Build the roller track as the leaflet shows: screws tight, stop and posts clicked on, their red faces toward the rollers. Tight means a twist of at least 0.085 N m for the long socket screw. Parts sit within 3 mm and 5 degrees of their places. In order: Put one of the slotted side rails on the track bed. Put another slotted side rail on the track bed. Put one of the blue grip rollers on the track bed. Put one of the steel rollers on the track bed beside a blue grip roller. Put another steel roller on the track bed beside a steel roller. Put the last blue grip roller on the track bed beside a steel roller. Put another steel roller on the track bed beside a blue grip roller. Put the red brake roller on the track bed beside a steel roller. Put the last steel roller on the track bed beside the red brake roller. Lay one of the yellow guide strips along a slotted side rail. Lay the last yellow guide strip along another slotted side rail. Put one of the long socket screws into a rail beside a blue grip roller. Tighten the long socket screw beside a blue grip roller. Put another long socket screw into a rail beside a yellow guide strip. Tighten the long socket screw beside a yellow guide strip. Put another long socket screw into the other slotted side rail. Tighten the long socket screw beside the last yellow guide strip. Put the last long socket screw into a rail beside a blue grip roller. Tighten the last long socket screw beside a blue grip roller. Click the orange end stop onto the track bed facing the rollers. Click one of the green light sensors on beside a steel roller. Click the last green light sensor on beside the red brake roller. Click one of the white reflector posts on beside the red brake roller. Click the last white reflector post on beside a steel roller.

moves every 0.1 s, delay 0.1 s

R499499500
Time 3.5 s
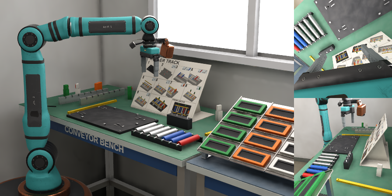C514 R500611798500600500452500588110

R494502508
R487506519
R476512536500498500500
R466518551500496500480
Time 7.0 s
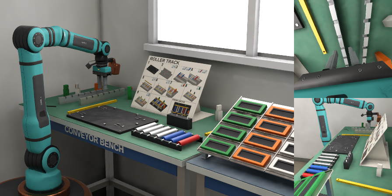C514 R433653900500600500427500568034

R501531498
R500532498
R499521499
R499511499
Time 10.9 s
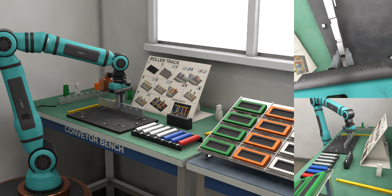C514 R463658818500600500430500429014

hold
hold
hold
R500502500
R500507500
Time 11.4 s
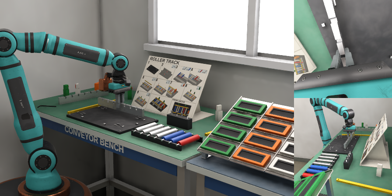C514 R462658818500600500430500429014

R500508500
R500505499
R500501500
hold
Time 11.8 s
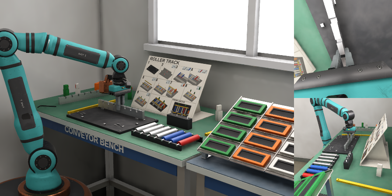C514 R463661818500600500430500429014

R500499500
R499499499
R498499498
hold
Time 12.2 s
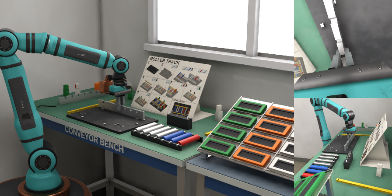C514 R463661818500600501430500429014

R498499499
R498499501
R499499501500500500500
R500499501
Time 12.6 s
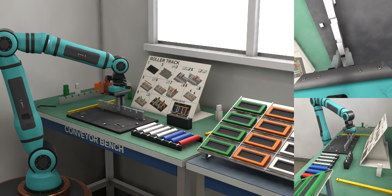C514 R463662818500600500430500428014

R500501500
R500502500
hold
hold
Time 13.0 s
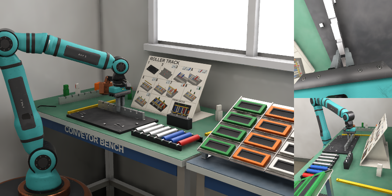C514 R463663818500600500430500428014

R499499500
hold
hold
R499500500500500500510
R499499500500500500508
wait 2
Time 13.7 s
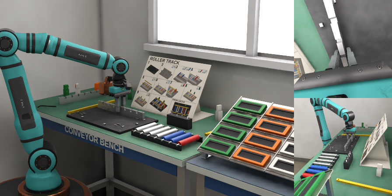C514 R463663818500600500430500428022

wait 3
R499487500
R499476500
R496467505500499500500
R491467512500497500500
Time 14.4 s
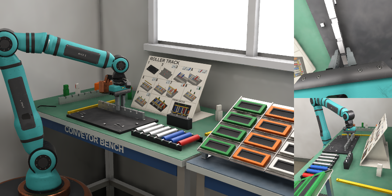C514 R463660819500600500430500428022

R480474528500489500500
R470482544500480500504
R461491557500471500500
R458497563500466500508
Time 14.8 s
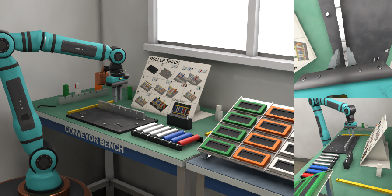C514 R457650826500600500438500421023

R456500566500464500500
R455502566501463500503
R455502567501463501500
R454502567501462501500
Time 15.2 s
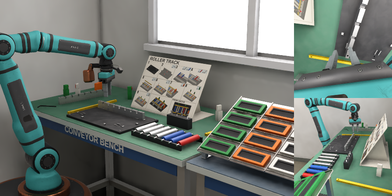C514 R443650848501600499474499403034

R455502567501462501500
R455502567501462501500
R455502566501463501500
R455502567501463501500
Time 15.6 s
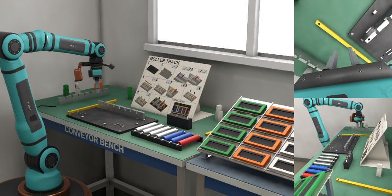C514 R427650870501600499519499402034

R455503565501465501500
R458504562501469501500
R465506550501478501500
R474507537501487501500
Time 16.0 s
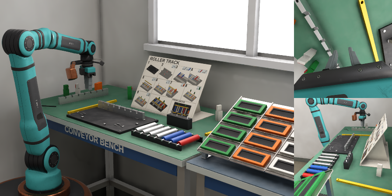C514 R412652892501600499557499418034

R485506521
hold
hold
hold
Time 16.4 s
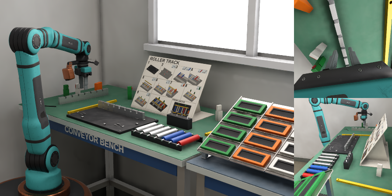C514 R405654902501600500566500425034

hold
hold
R500511499
R500523499
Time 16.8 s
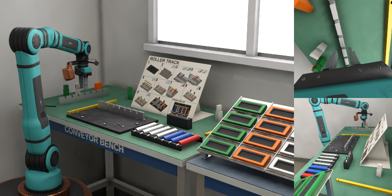C514 R405654902500600500566500425034

R500533499
R500531499
R500521499
hold
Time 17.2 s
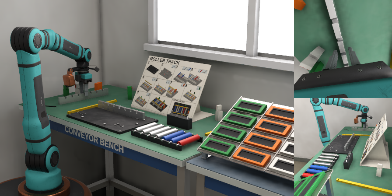C514 R405664902500600500566500425034

hold
hold
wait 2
R499499499500500500466
hold
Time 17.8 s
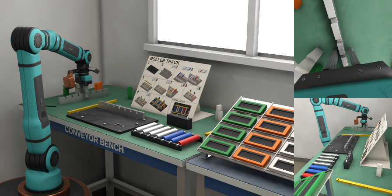C514 R405666902500600500566500425033

hold
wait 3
R500490496
R502481490500501500500
R507471474500506500500
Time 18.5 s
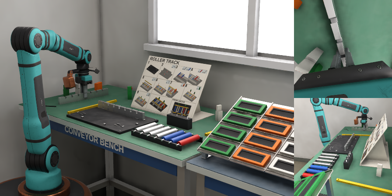C514 R405666902500600500566500425014

R512466457500512500500
R516467439500521500500
R519469429500527499500
R521473424500532499500
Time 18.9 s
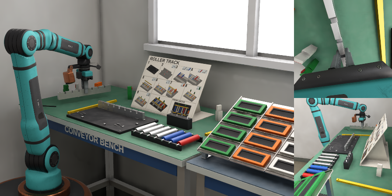C514 R409656890499600500556500417014

R521477422500533499500
R521482422500533500500
R521486423499532499500
R520491426499531499500
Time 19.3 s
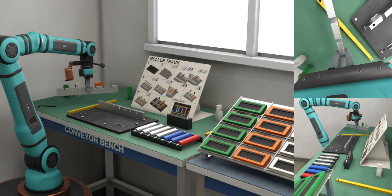C514 R417648864499600501521501402014

R519494431499529499500
R517497435499528499500
R517499438499526499500
R516501440499525499500
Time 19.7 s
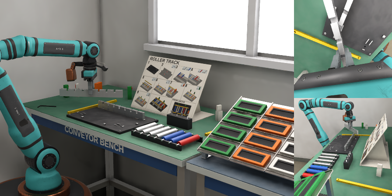C514 R424646841500600501486501401014

R516505442499524500500
R516507443499524500500
R516509443499524500500
R516512443499524499500
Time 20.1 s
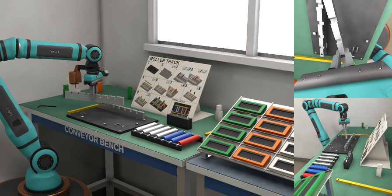C514 R430648821500600501458501409014

R516515443498522499500
R515517446498520500500
R513518455498514500500
R509517466499508500500
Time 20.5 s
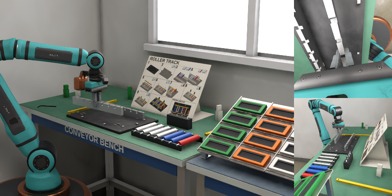C514 R436653802500600501436501423014

R505511480
hold
hold
hold
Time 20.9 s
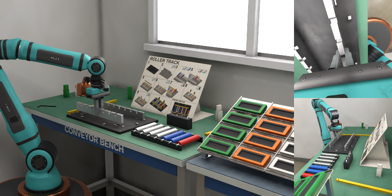C514 R438658793500600500431500428014

R500503500
R500507500
R500509500
R500506500
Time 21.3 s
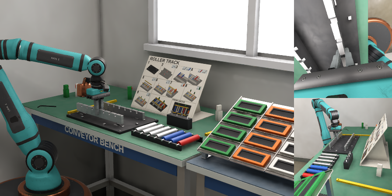C514 R438659793500600500431500428014

R499502499
R499500498
hold
R500499500
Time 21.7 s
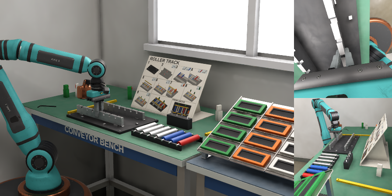C514 R438661793501600500430500428014

hold
R500499501
R499499501
hold
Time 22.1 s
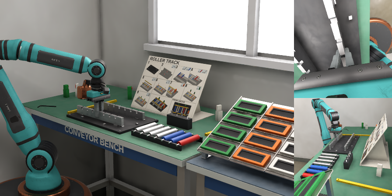C514 R439662793501600499430500428014

R498499500
R499499499
R499501499
R500502499
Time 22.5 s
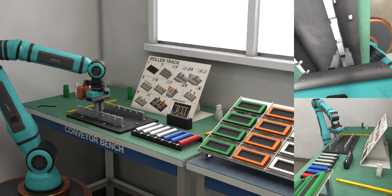C514 R438662793500600500430500428014

hold
hold
R500500500500500500510
R499499500500500500508
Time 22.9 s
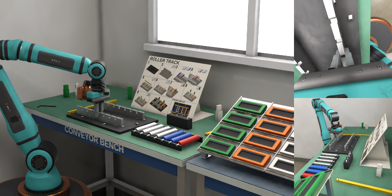C514 R438663793500600500430500428014

hold
hold
hold
hold
